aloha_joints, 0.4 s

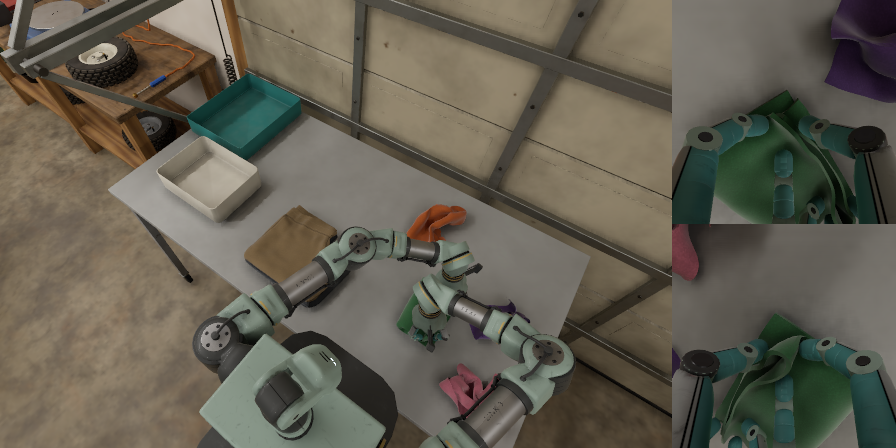R joints 95 23 -112 108 -122 95 147, 446 -115 855, 0 -17 -99, 0 99 -17, 33, tips 0 -25 147, 21 12 146, -21 12 146. L joints 90 -9 -110 49 -94 79 -58, 575 -116 854, 0 -16 -99, 0 -99 16, 33, tips 0 24 147, 21 -12 147, -21 -12 147. Torso joints 347. Base. Camera 1 -114 1959, 45 33 -83, 59 -81 0
[1.563, -0.155, -1.925, 0.861, -1.634, 1.372, -1.009, 0.23, 0.000, 0.024, 0.147, 0.021, -0.012, 0.147, -0.021, -0.012, 0.147, 1.650, 0.394, -1.949, 1.883, -2.128, 1.657, 2.562, 0.23, 0.000, -0.025, 0.147, 0.021, 0.012, 0.146, -0.021, 0.012, 0.146, 0.347, 0.000, 0.000, 0.000]

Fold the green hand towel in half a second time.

[1.561, -0.155, -1.920, 0.861, -1.633, 1.365, -1.007, 0.23, 0.000, 0.025, 0.147, 0.021, -0.012, 0.147, -0.020, -0.012, 0.147, 1.653, 0.389, -1.957, 1.885, -2.134, 1.664, 2.564, 0.24, 0.000, -0.025, 0.147, 0.021, 0.013, 0.146, -0.021, 0.013, 0.147, 0.347, 0.000, 0.000, 0.000]
